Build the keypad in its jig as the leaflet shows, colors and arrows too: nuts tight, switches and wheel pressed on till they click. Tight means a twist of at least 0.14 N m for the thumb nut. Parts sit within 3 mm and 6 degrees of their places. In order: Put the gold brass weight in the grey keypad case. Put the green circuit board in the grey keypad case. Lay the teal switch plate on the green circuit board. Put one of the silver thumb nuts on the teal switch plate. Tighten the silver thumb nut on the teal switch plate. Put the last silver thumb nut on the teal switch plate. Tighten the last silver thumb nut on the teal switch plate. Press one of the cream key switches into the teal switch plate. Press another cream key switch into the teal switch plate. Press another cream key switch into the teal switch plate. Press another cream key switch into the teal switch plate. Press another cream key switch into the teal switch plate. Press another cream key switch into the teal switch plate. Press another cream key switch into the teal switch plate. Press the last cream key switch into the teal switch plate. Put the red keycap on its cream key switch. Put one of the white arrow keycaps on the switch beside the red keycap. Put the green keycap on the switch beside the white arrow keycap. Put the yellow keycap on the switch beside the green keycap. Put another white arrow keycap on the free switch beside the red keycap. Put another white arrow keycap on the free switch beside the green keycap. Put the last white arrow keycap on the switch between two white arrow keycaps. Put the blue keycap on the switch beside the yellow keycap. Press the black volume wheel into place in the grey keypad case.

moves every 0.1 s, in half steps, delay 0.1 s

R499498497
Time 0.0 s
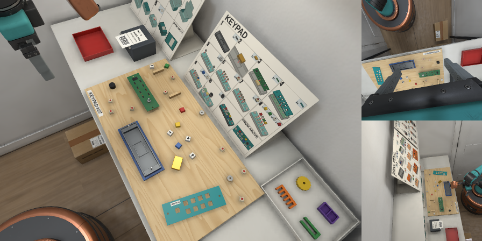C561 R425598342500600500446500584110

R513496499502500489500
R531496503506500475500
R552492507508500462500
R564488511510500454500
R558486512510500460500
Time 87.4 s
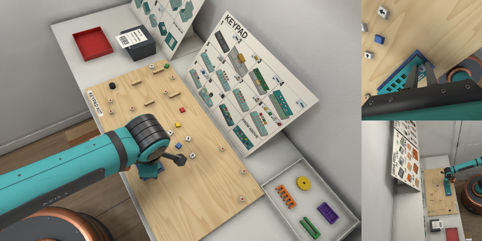C561 R487668300500600500499500400019

R498498500500508500500
R498498500500546500500
R498500500500592500500
R498500500500628500500
R498500500500646500500
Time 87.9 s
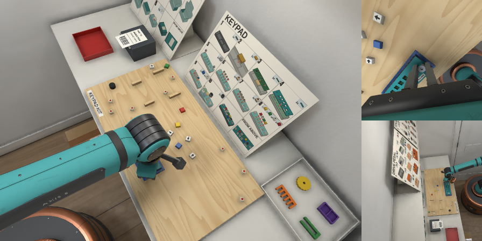C561 R487668300500600500464500407018

R497500499500652500500
R499500498500656500500
R499500499500656500500
R498500499500658500500
R498498499500658500500
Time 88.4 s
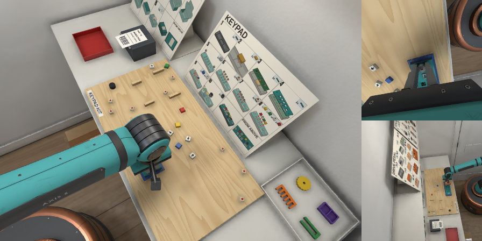C561 R487668300500600500404500472018

R498498500502658500500
R498498500502656500500
R498498499502656500500
R499498498500656500500
R499498498500658500500
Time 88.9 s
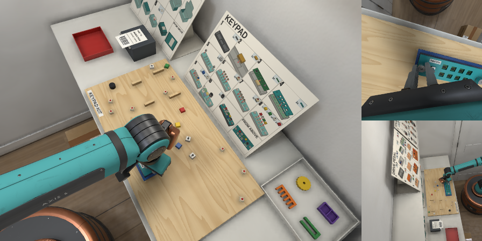C561 R487668300500600500427500569018

R498498499500658500500
R499498497500658500500
R501498498500656500500
R500498498500656500500
R500498498500656500500
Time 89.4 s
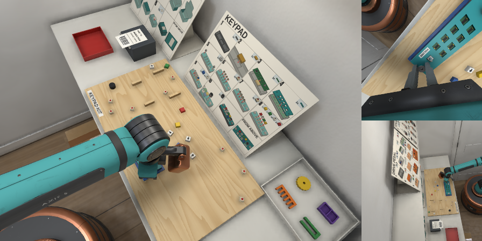C561 R487668300500600501533499594018

R499498498500658500500
R499498498500658500500
R500498497500658500500
R500500497500656500500
R499500497500656500500
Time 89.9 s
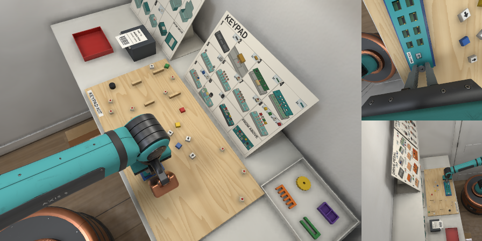C561 R487668300501600500598499519018

R499500496500656500500
R498500496500650500500
R499500496500612500500
R498500496
hold
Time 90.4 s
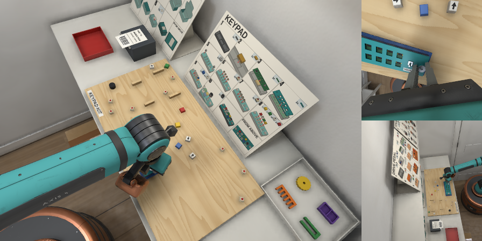C561 R488668300501600500578499438018

R498500497500510500500
hold
hold
hold
R497500497500500500515
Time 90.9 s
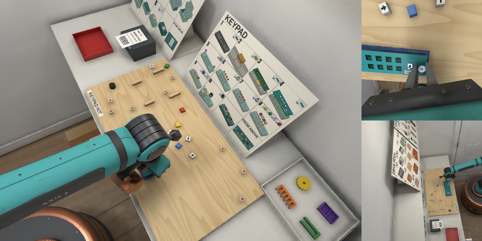C561 R488668300501600500575499434018

R497500497500498500507
hold
hold
R500498500500492500500
R499498498500454500500
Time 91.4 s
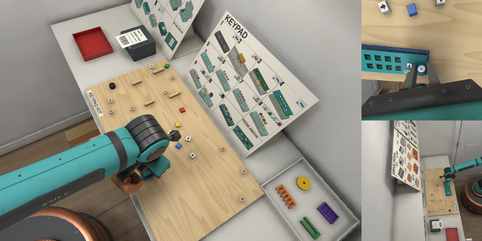C561 R487668300501600500576499435025

R499498498500410500500
R499496498500372500500
R499496498500354500500
R500496500500346500500
R498496500500344500500
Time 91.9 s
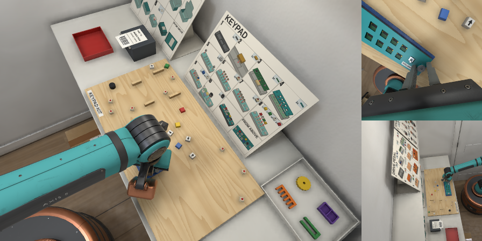C561 R488668300500600500600500505025

R498496500500344498500
R498498499501344498500
R496498498501342498500
R497498498500342500500
R497498497500342500500
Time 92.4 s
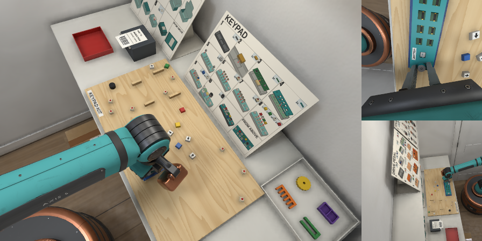C561 R487668300500600500537500593025

R497498499500344500500
R498498499500344500500
R498498500500344498500
R498498500500344498500
R498498499500342500500
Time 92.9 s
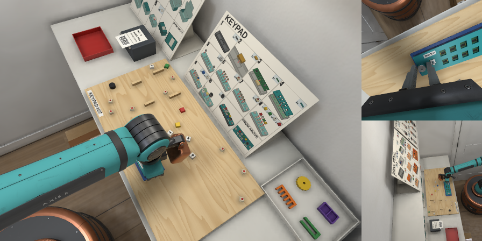C561 R487668300500600500447500585025

R498498499500342500500
R499498499500342500500
R499498498500344500500
R499496498500344500500
R500496498500344500500
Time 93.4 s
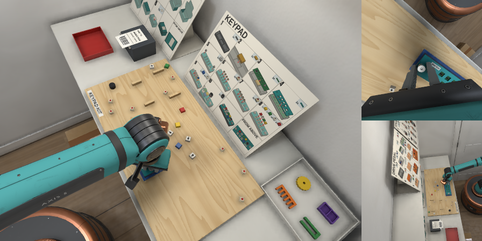C561 R487668300500600500401500487025

R500496498500344500500
R500496500500344500500
R500498500500342500500
R498498499500342500500
R499500498498350501500
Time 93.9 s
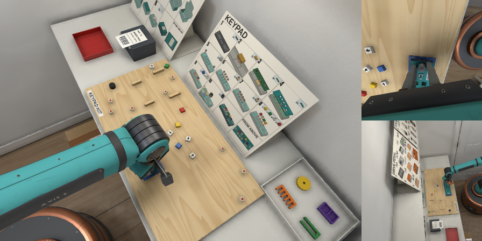C561 R487668300500600500461500408025

R497498499498390501500
R498498501498434501500
hold
R498498498500490500500
hold
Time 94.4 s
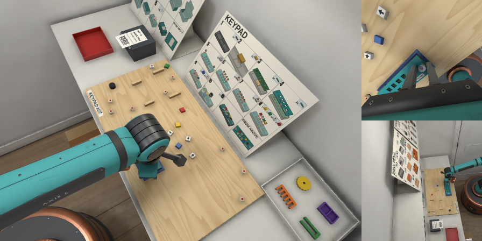C561 R487668300500600500499500400025

hold
hold
R500498500500500500475
hold
hold
hold
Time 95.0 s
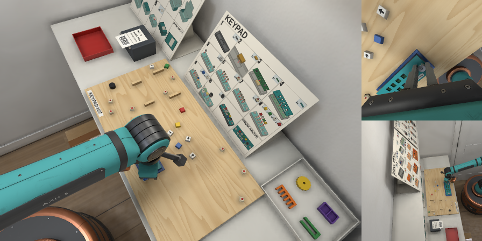C561 R487668300500600500499500400018

R498498498500508500500
R498498498500546500500
R500498498500592500500
R500498498500628500500
R502498498500646500500
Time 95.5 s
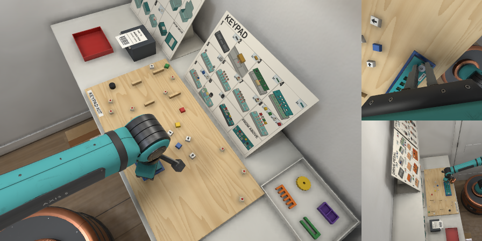C561 R487668300500600500455500411018

R501498497500654500500
R501498497500656500500
R500498497500656500500
R501498498500656500500
R501498498500656500500
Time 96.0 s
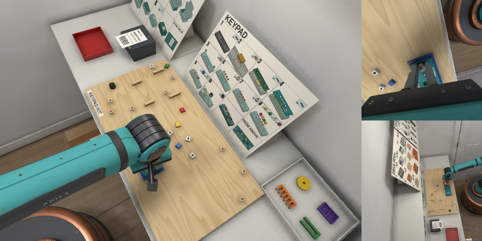C561 R487668300499600500402499482018

R500498498500658500500
R500498498500658500500
R500498498500658498500
R499498498500656500500
R499498498500656500500
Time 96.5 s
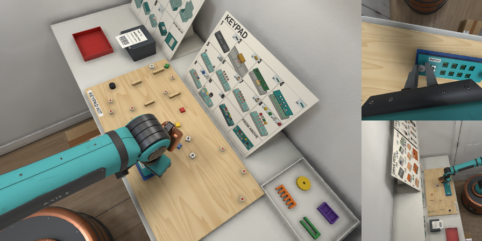C561 R488668300500600500443500582018

R498498499500656500500
R499498497500658500500
R499498498500658500500
R498500498500658500500
R500500498500656500500
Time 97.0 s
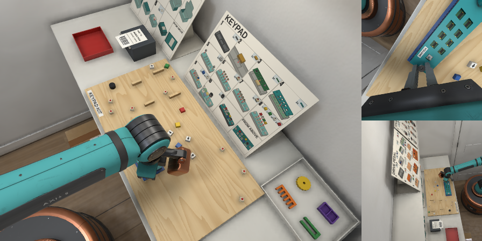C561 R488668300500600500543500590018

R499500498500656500500
R499498498500656500500
R499498499500658500500
R498498499500658500500
R498498499500658500500
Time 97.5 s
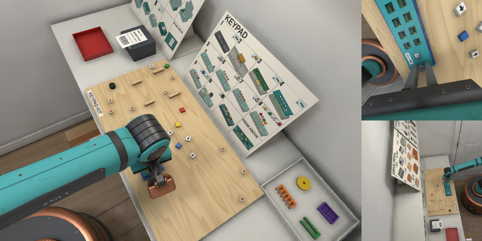C561 R488668300500600500600500509018

R498498500500656500500
R498498500500650500500
R500498498500610500500
R499498498500566500500
hold
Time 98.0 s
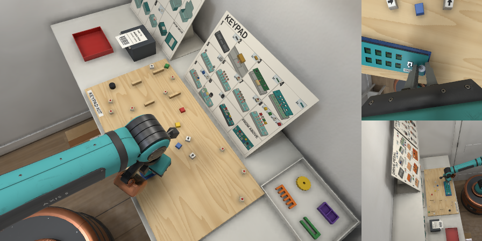C561 R487668300500600500578500438018

hold
hold
hold
R499498498500500500515
R499498498500500500507
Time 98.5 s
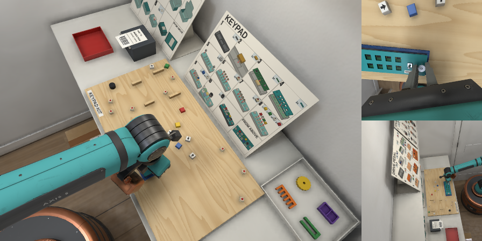C561 R487668300500600500576500435033

R499498498500492500500
R499498498500454500500
R499498498500408500500
R499498498502372499500
R497498499502354499500
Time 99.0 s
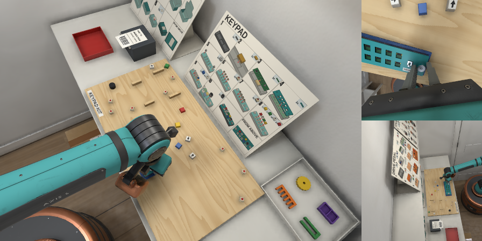C561 R488668300500600500597500475025

R497498499500348500500
R498498500500344498500
R498498500500344498500
R498498499501342498500
R498496499500342500500
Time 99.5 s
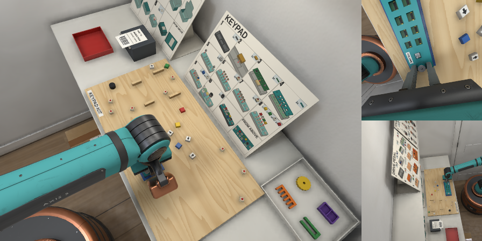C561 R488668300500600501571499570025

R498496499500342500500
R497496500500344500500
R497498499500344500500
R498498499501344498500
R500498498500344498500
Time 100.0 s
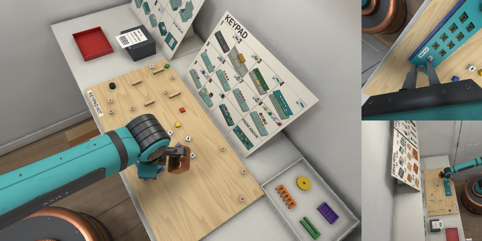C561 R487668300500600500476500597025

R500498498500344498500
R501498498500342500500
R498498499500342500500
R497498500500342500500
R497498499500344500500
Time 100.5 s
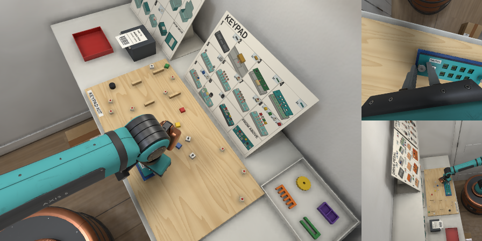C561 R487668300500600500407500538025

R497498499500344500500
R499498496500344500500
R498498498500344500500
R499498498500342500500
R498498499500342500500
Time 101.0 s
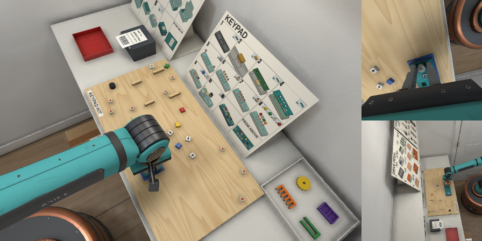C561 R487668300500600500420500439025

R500498500500342500500
R500498500500352500500
R500498500500390500500
R498498501498434501500
hold
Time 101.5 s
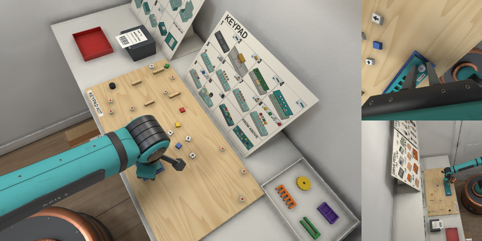C561 R487668300500600500497500400025

hold
hold
hold
R498498498500500500475
hold
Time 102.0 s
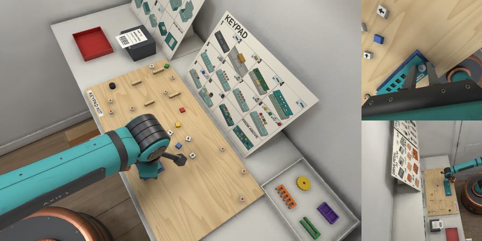C561 R487668300500600500499500400019

hold
hold
R498498498500508500500
R498498498500548500500
R498500498500592500500
R500500500500628500500
